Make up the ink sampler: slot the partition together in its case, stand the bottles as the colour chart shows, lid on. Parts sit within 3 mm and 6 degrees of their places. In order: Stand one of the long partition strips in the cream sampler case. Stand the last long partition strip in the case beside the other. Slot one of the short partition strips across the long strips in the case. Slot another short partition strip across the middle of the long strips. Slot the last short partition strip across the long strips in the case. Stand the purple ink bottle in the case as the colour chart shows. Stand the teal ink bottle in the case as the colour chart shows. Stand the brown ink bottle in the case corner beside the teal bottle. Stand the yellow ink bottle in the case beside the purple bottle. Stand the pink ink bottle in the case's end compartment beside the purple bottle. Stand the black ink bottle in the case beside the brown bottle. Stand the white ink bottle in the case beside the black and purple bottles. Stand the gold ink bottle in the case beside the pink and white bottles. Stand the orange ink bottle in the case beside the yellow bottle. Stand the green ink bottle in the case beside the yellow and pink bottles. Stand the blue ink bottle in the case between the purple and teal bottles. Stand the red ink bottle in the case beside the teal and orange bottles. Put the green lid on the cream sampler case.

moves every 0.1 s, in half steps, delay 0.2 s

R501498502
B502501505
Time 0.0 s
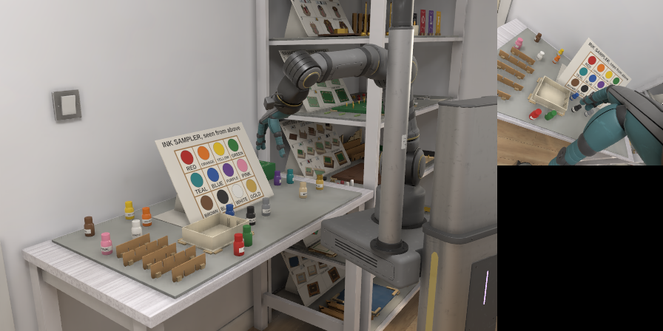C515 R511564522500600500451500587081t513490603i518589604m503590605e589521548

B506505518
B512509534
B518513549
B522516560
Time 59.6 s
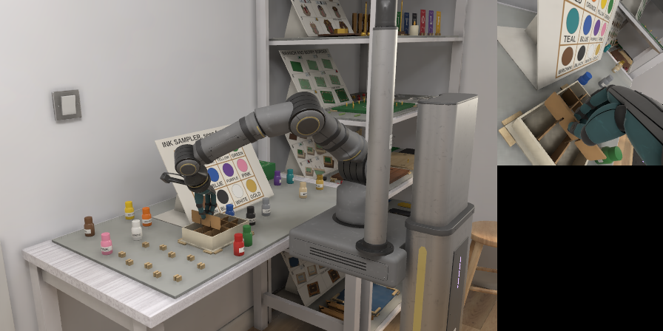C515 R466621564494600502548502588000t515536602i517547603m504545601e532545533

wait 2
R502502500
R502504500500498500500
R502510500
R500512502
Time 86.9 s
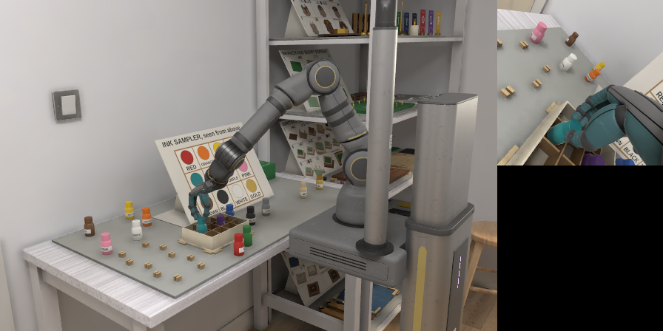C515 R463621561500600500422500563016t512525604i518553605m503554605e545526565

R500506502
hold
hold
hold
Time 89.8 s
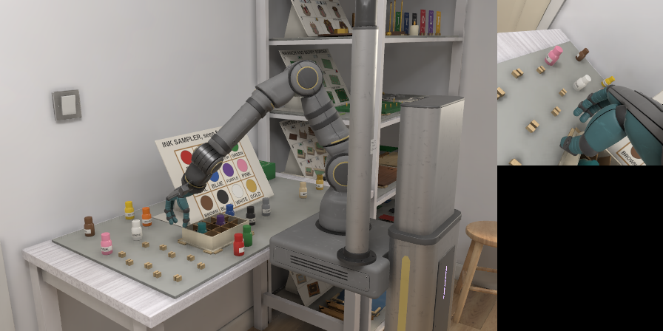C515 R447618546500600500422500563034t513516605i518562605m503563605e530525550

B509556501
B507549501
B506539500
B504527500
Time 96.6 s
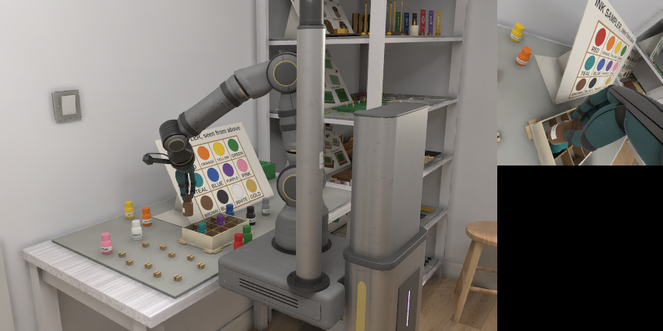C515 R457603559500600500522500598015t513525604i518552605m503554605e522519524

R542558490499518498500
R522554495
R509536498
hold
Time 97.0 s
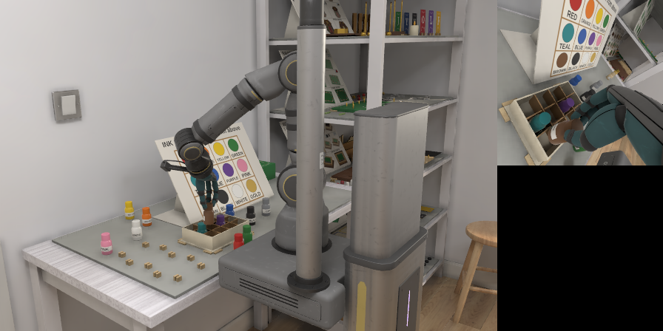C515 R469610555500600500539500592015t513525604i518552605m503554605e526519522

hold
hold
hold
hold
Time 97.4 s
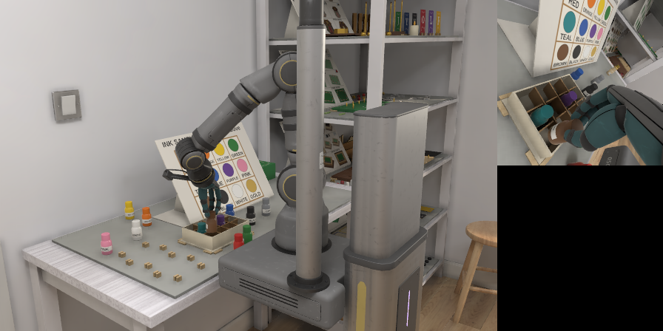C515 R471614555500600500541500591015t513525604i518552605m503554605e524519523

hold
hold
R499500504
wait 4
R501512502
R501526502
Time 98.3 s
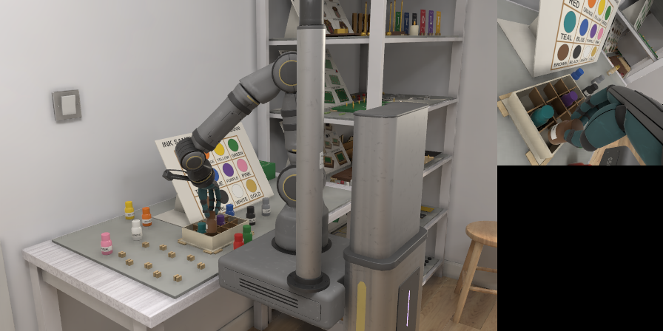C515 R470614555500600500541500591015t513525604i518552605m503554605e523519523

R501544502
R500554502
R500550502
R500538502
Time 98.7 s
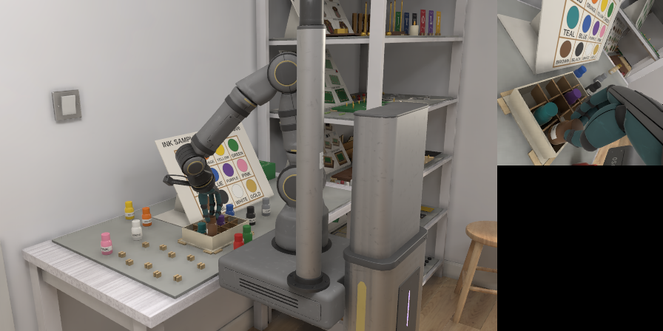C515 R471619555501600500541500591015t513525604i518552605m503554605e521519524

hold
R502510500
hold
hold
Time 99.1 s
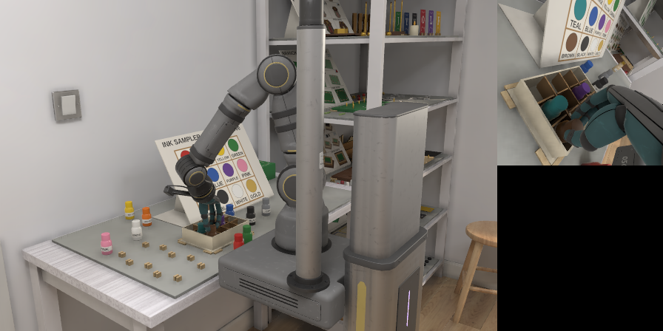C515 R470625555501600500541500591015t513525604i518552605m503554605e515520526

hold
Rt500510497i499494498m500496498
Rt500503499i500498499m500498499
Rt500499500i500501500m500501500
Rt500499500i500501500m500502500
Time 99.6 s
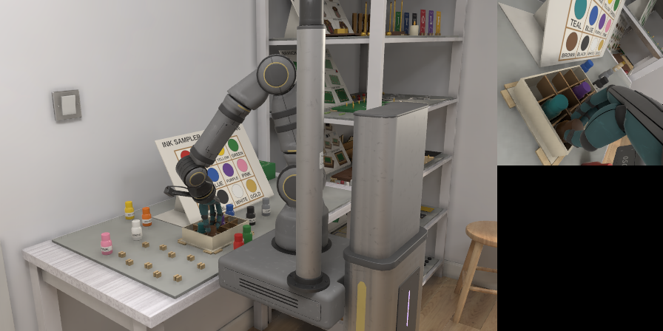C515 R471625555500600500541500591016t513525604i518553605m503554605e515520526

Rt500499500i500502500m500502500
R500496502t500498500i500503500m500503500
R500484502t500494500i500506500m500505500
R495468503t500493500i500507500m500506500
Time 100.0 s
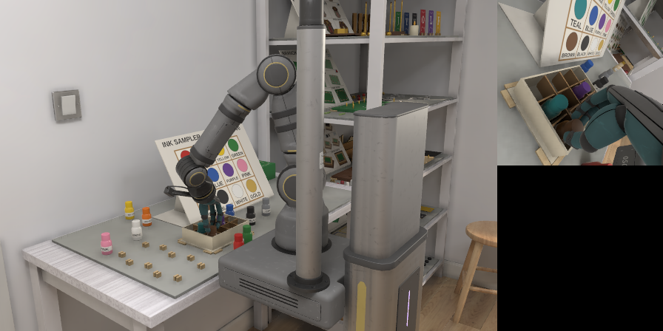C515 R471625555500600500541500591020t513523604i518555605m503556605e515520526

R482442508500494500500i500506500
R461426517500486500500
R427438529500474500500m501501500
R397462540500464500500
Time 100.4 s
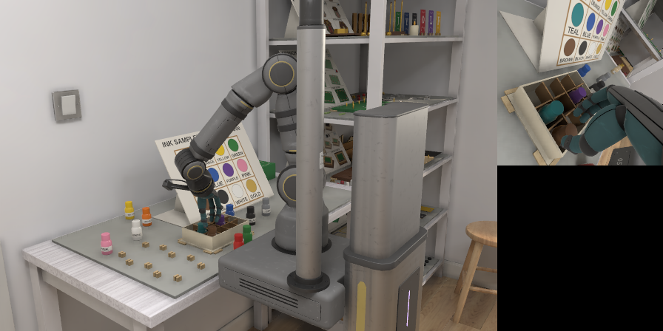C515 R469619556500600500539500592033t513516604i518562605m503562605e518520525

R378490549500458500500
R372506558500456500500
R373512569500456502500
R378512580500458502500
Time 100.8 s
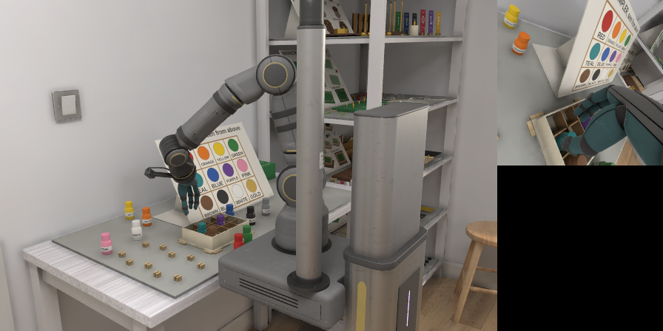C515 R453613562501600500521500598034t513516604i518563605m504563605e515520527

R387508593501462502500
R396506601501466502500
R400504609501470502500
R405502614501472502500
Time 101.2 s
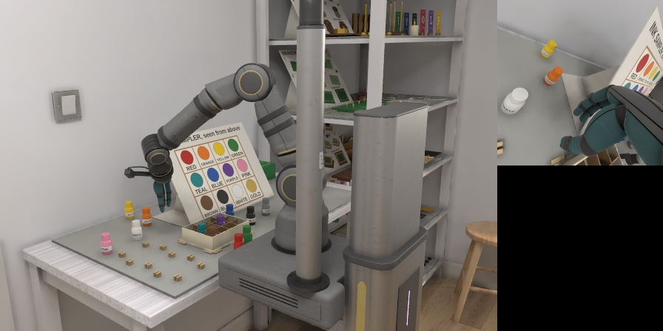C515 R433615574501600499499501600034t513516604i518563605m504563605e503525533

R408500617501474502500e450560568
R408500617501474502500
R408500617500474502500
R411502615500474502500
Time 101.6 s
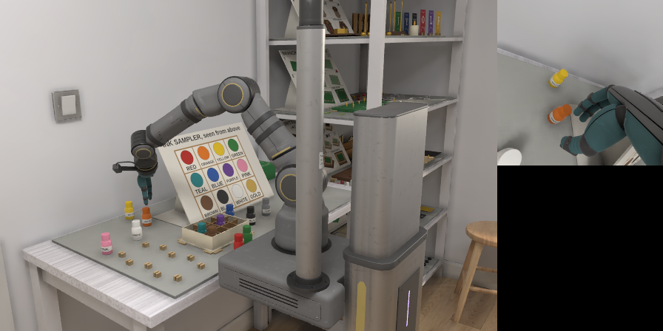C515 R418615591501600500483500599034t513516604i518563605m504563605e493533542

R416508609501476504500
R425518598501478504500
R447528569501484502500
R471536542
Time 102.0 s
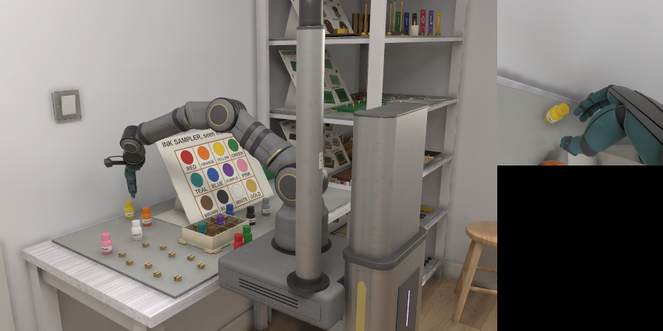C515 R403615609501600499470501595034t513516604i518563605m504563605e484548554

R487528519501496502500
R496516507
hold
hold
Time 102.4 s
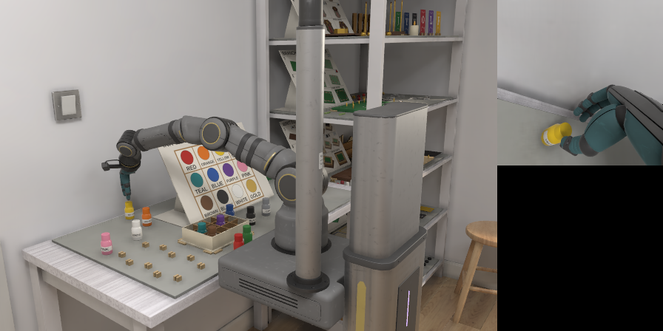C515 R398620616501600500465500594034t513516604i518563605m504563605e479561558

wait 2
R500500500
R500506500t500506500i500495500m500494500
R500518500t500511500i500489500m500490500
R502528500t500504500i500498500m500499500
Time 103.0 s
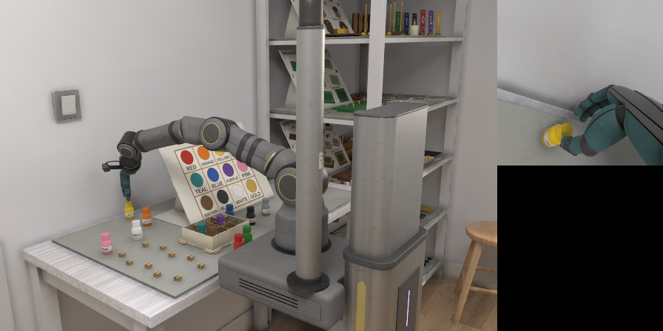C515 R398621616500600500465500593034t513516604i518563605m504563605e479561558

R502534500i500499500m500499500
R502530500t500503500i500496500m500496500
Rt500504499i499495499m500497499
Rt500501500i500498500m500498500
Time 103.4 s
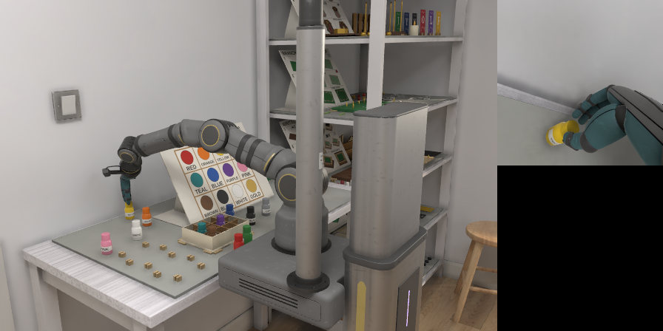C515 R398625616500600500465500593023t513522604i518557605m504558605e479562558

Rt500502500i500499500m500499500
R502494500t500507498i500496499m500497499
R502480500t501510497i499493498m500496498
R505456497
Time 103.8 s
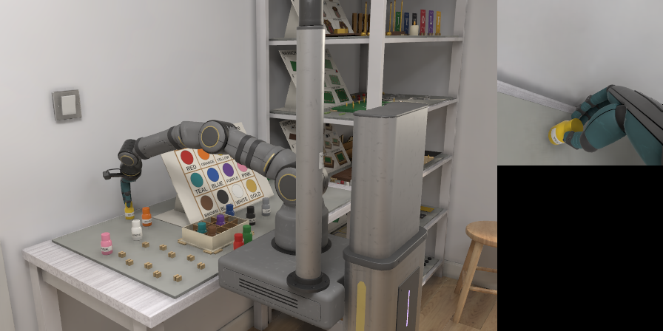C515 R398627616500600500464500593019t513523605i518554605m504555605e478563558

R509426490500502500500m500496499
R523408473500506500500t500508498
R542402451500512500500
R557412430500516500500
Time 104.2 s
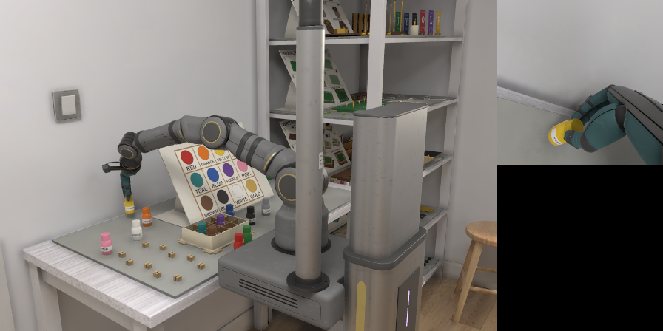C515 R398619615500600500465500594016t513525604i517553605m504555605e479560558

R572428413498520500500t500510498e562390450
R581442403498522500500t501511497i500493498m500495498
R586452398499524498500t501513496
R587456396500524498500i500492497
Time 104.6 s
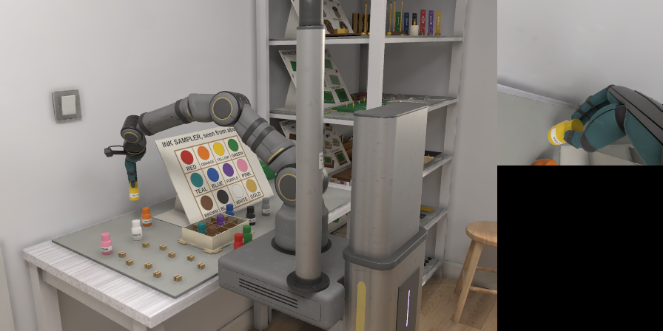C515 R407606604499600500473500596016t513525604i517553605m503554605e487543552

R587458396499524498500i500492498
R587460396499524498500
R590460399499526498500
R598470409499528498500
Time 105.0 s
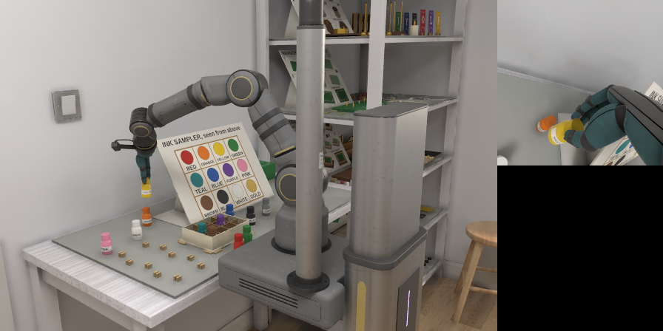C515 R421599588499600500486500599016t513525604i518553605m503554605e498530541

R608482425498534500500
R617504454498538500500
R623526486499542498500
R622546517499544498500
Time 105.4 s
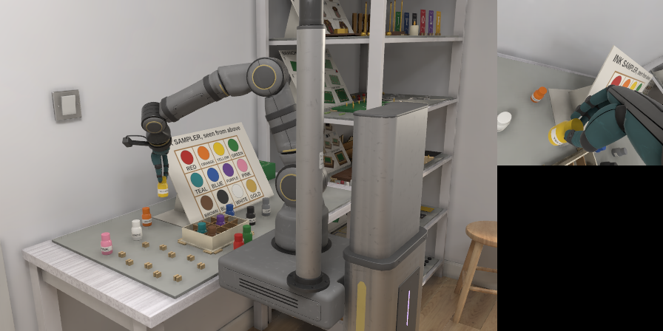C515 R437594573499600500502500600016t513525604i518553605m503554605e510522531

R616558538499546498500
R608566546500542498500
R595570547500538498500
R573568537500528500500
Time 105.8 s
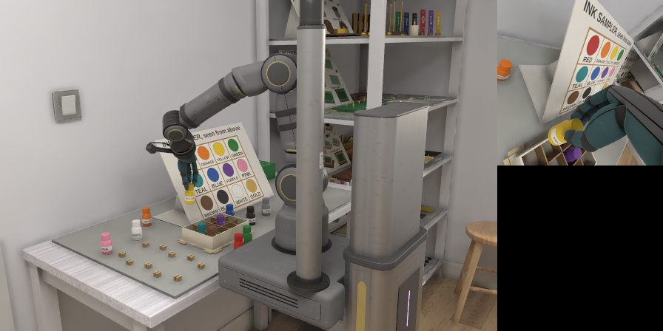C515 R456601576499600500526500597016t513525604i518553605m503554605e519520527

R544560524
R522544512500508500500t500510498i499494498
Rt500508498m501496499
Ri499495498
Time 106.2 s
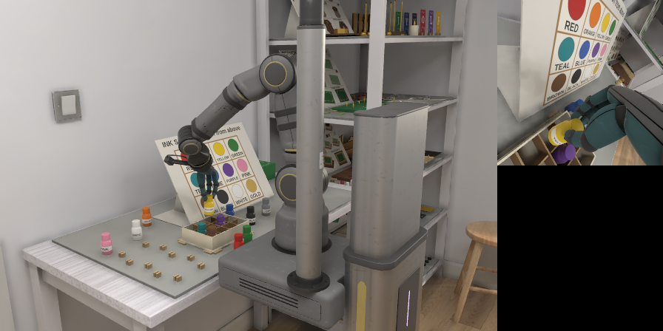C515 R467612581499600500540500592016t513525604i518553605m503554605e518520529

hold
hold
R501502504
R501508504
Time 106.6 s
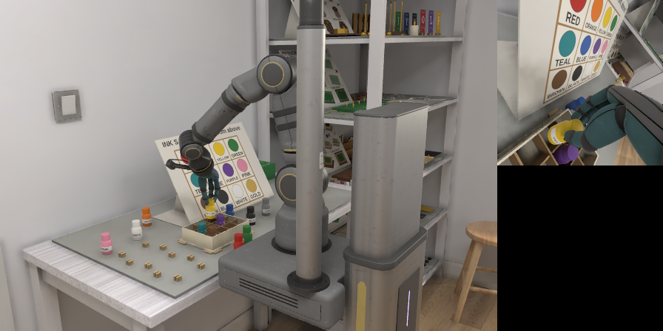C515 R468614582500600500541500591016t513524604i518553605m504554605e517520530

R501522504
R501536504
R501546502
R500550502
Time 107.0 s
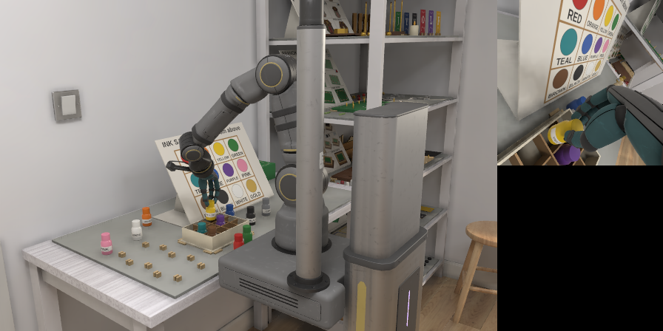C515 R468616582500600500541500591016t513525604i518553605m504554605e516520531

R500542500
R500530500
R500518500
hold
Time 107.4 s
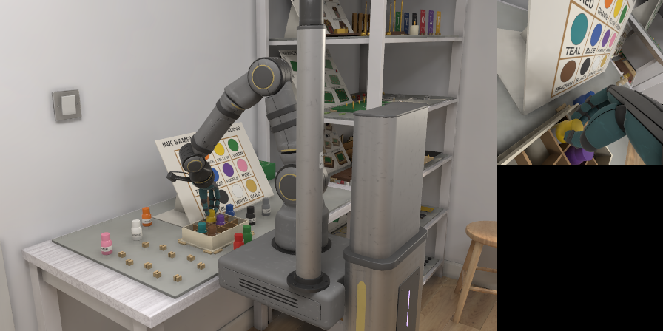C515 R468624582500600500541500591016t513525604i518553605m504554605e512522534

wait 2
Rt500506498i500496499m500497499
Rt500502500i500499500m500499500
Rt500499500i500501500m500501500
Rt500499500i500501500m500502500
Rt500498500i500502500m500502500
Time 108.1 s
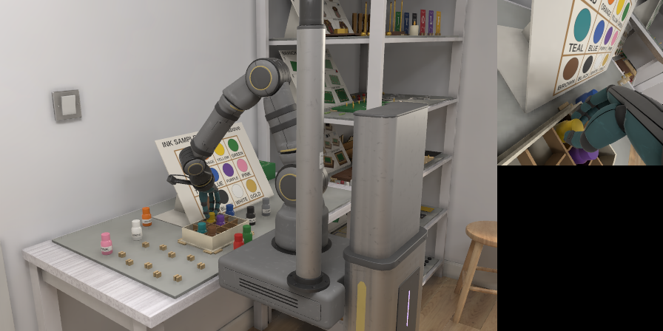C515 R468625582500600500541500591018t513524604i518553605m504555606e510523534

R500498502t500498500i500503500m500503500
R500484502t500495500i500506500m500506500
R498466501t500494500i500507500m500506500
R481446493500498500500
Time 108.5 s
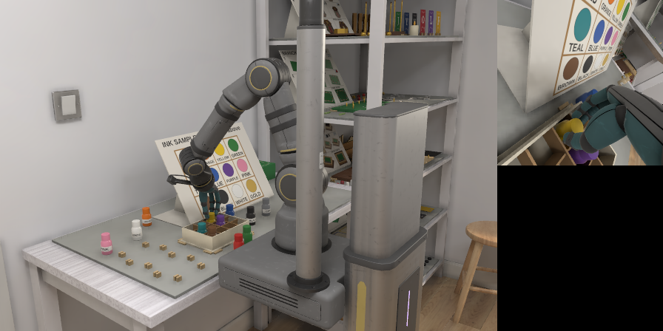C515 R468625582500600500541500591023t512521604i518556605m504558606e510523534

R457436481500496500500i500503500
R422448466500492500500
R395470452498488500500i500501500
R376490443498486500500
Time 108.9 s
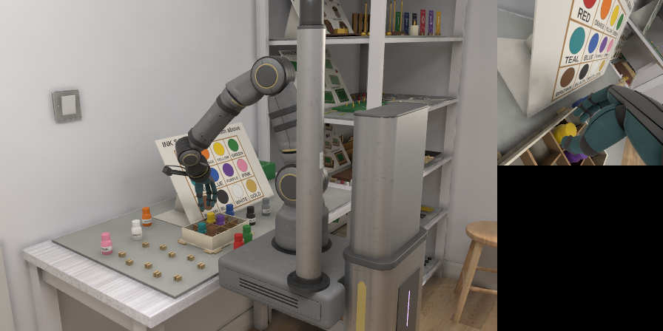C515 R464617580500600500539500592033t512516604i518562605m504563606e513521532

R369500440500486500500
R367502439500486500500
R365502439500486500500e417548516
R367504439500486502500
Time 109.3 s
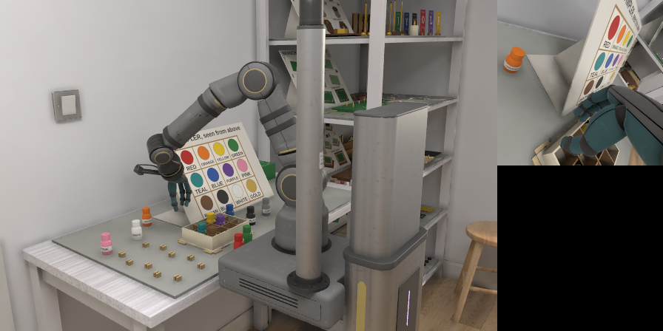C515 R444615571500600500533500595034t512516604i518563605m504563606e505524534

R367504439500486502500
R367504439500484502500
R367504439500484502500
R374508443500486502500
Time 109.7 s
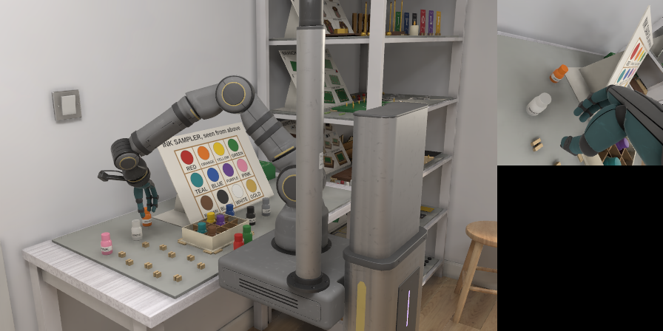C515 R423615561501600500525500597034t512516604i518563605m504563606e491533535

R387514448500488502500
R419524463500490502500
R452532479
R479526493
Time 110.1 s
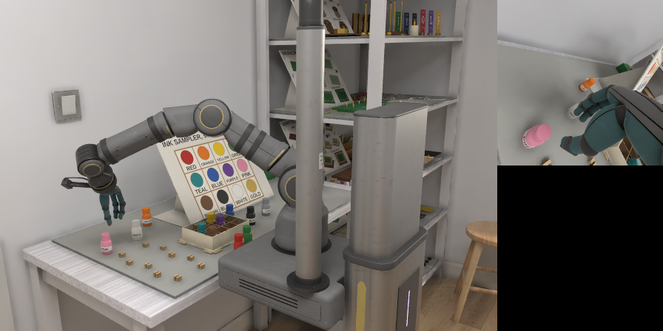C515 R403617551501600500518500598034t512516604i518563605m504563606e477546532

hold
hold
hold
hold
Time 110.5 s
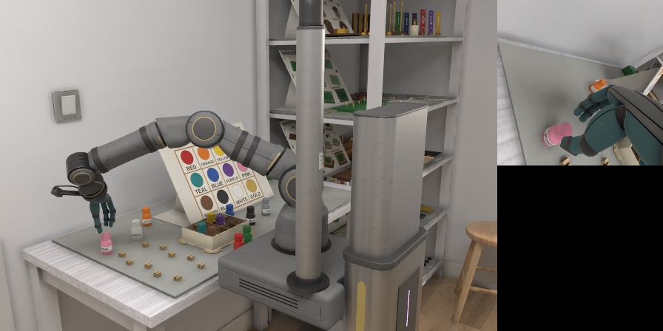C515 R398621549500600500516500599034t512516604i518563605m504563606e472553530

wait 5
R501510502t500506500i500495500m500494500
R502522500t500510500i500489500
R502532500t500505500m500494500
R502532500t500504500i500495500m500494500
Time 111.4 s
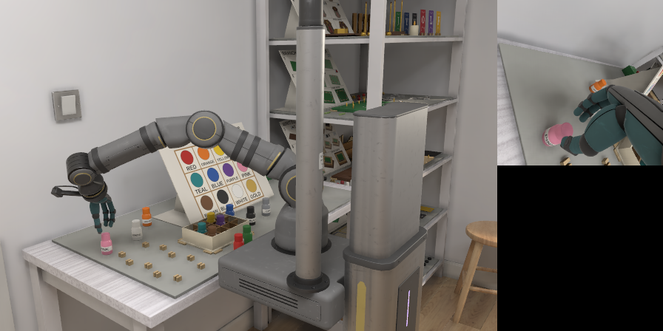C515 R398621549500600500516500599032t512517604i518562605m504562606e472553530

R501524502t501500500m500499500
Rt501505499i500498499m500499499
Rt501508498i500495499m500499499
R501498502t500509498i499494499m500497499
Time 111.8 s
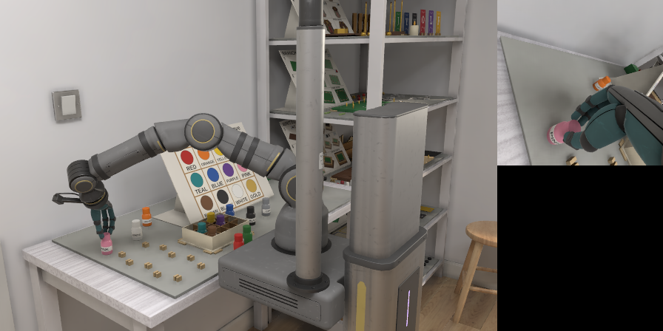C515 R398626549500600500516500599019t513523605i518554605m504555606e472554530

R501486502t500509498i499493498m500496499
R505466503t500510498i499492498
R515436506500506500500t501512496i500492497m500495498
R532414512500512500500t501513496i500491497
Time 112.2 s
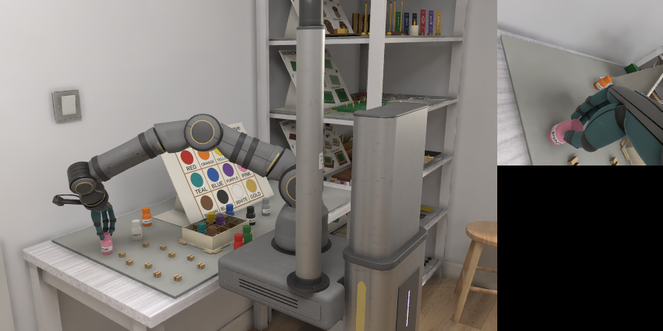C515 R398626549500600500516500599017t513524604i518553605m504555605e471555530

R563410527500522500500t501514496m500495498e545434516
R591422538500532500500e560424522
R616444548500540498500e568424524
R629464552500546498500
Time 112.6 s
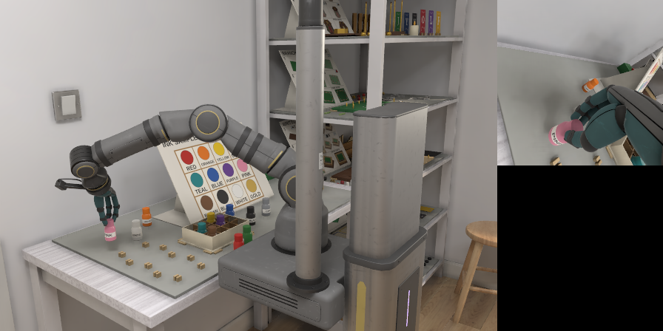C515 R403615551500600500521500598016t512525604i518552605m504554605e476547531

R635478553500550498500
R638484556500550498500
R638486556500550498500
R640488557499550498500
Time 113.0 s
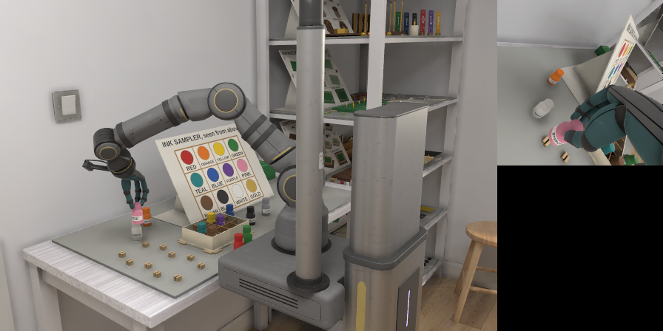C515 R422607559499600500543500590016t512525604i518552605m503554605e487535534

R639488554498550500500
R639488554498552500500
R638488556500552498500
R638488556500550498500
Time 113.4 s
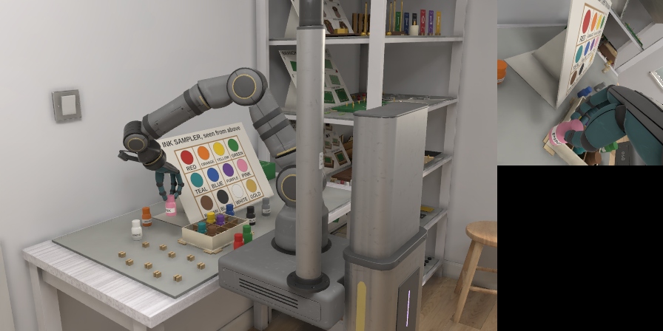C515 R444605568499600500566500575015t512525604i518552605m503554605e500527535

R635494553499550498500
R629502552498546500500
R607526542499538498500
R580548533500528498500
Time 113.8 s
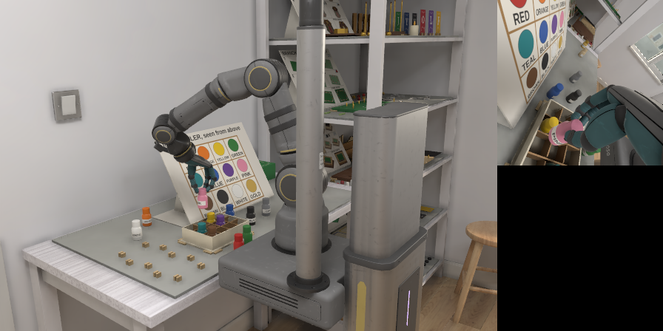C515 R466604577499600500584500554016t512525604i518552605m503554605e510523534

R549558519500518498500
R524552510
R509534504500504500500
R503518503
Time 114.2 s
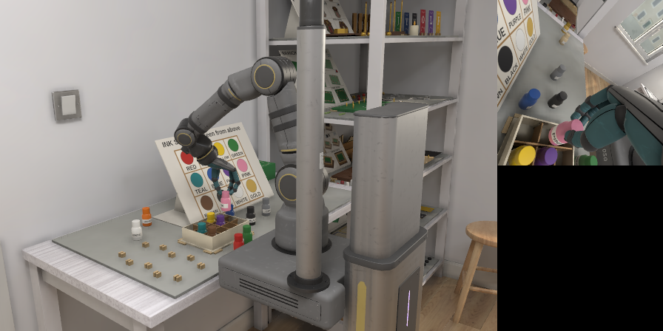C515 R480609583500600500593500537015t512525604i518552605m503554605e513522535

hold
hold
hold
hold
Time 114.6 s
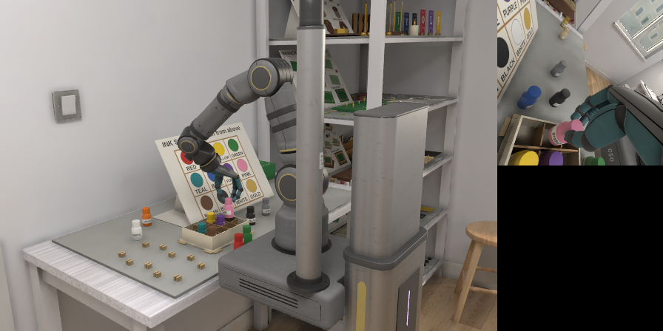C515 R481614583500600500593500536015t512525604i518552605m503554605e512523536

hold
hold
R498500500
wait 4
R501502504
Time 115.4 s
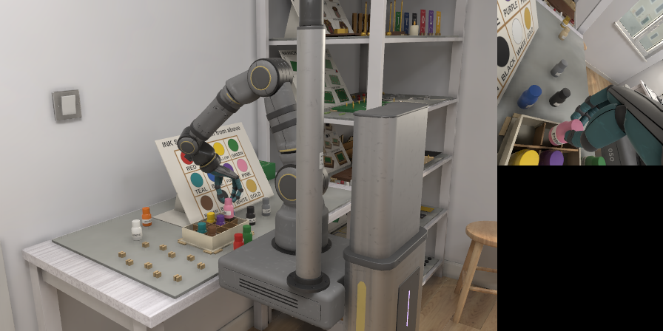C515 R481614583500600500593500536015t512525604i518552605m503554605e512523536

R501506504
R501520504
R501534504
R501546502
R501550502
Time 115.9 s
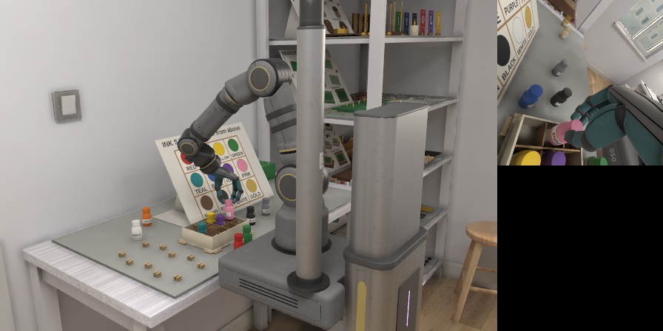C515 R481616584500600500593500536015t512525604i518552605m503554605e511523537

R500542500
R500530500
R500516500
R500508502
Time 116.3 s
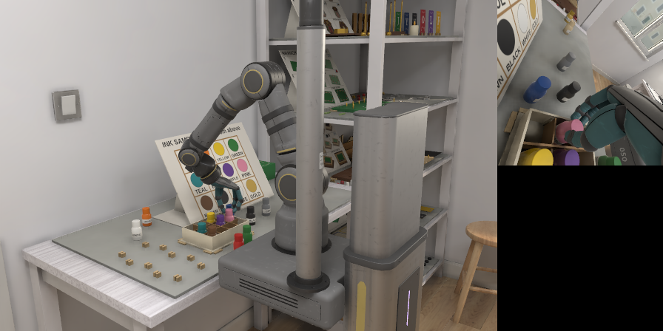C515 R481623584500600500593500536015t512525604i518552605m503554605e507525539

hold
hold
hold
Rt501507499i499495499m500498500
R500500502500502500500t501500500i500499500m500499500
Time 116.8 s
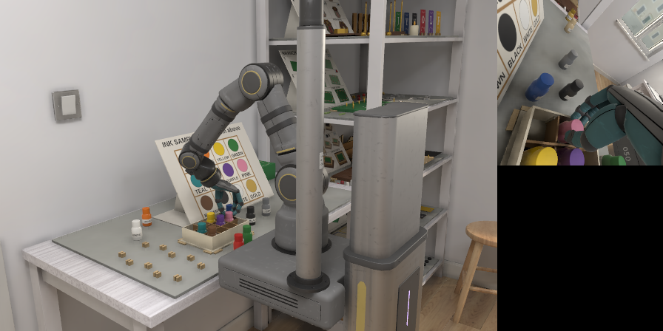C515 R481625584500600500593500536016t512525604i518552605m503554605e506525540

Rt500499500i500501500m500501500
Rt500499500i500502500m500502500
Rt500499500i500503500m500503500
R502498500t500498500i500503500m500503500
R502488500t500493500i500508500m500507500
R503472503500498500500m500505500
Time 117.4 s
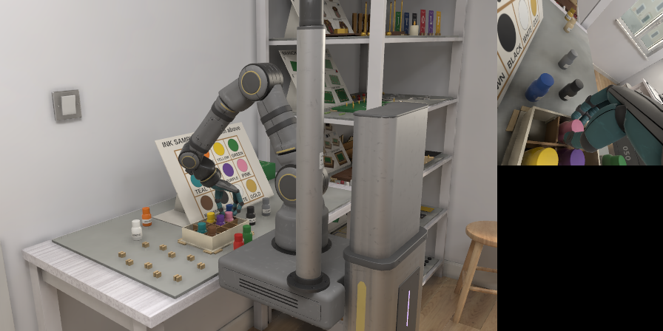C515 R481625584500600500594500535020t512523605i518554605m503557605e506526540

R510450509
R522436520t501498500m500501500
R547448541i500501500
R569472561
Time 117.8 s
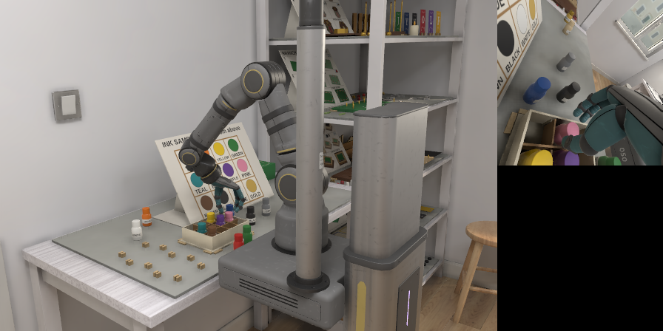C515 R482621584500600500593500536033t512517605i518562605m503562605e508524539

R579500570
R576516567
R554528547
R532532529
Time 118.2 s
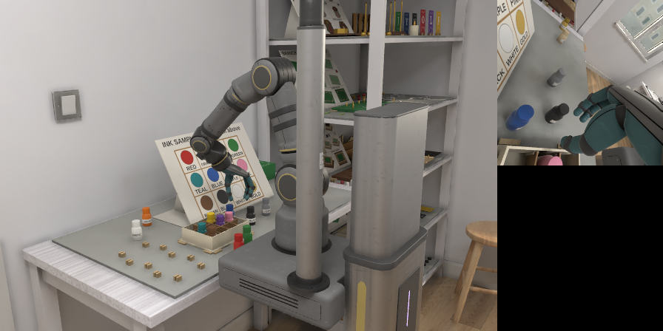C515 R491615592500600500593500536034t513516605i518562605m503563605e514522537

R514524512
R505514505
hold
hold
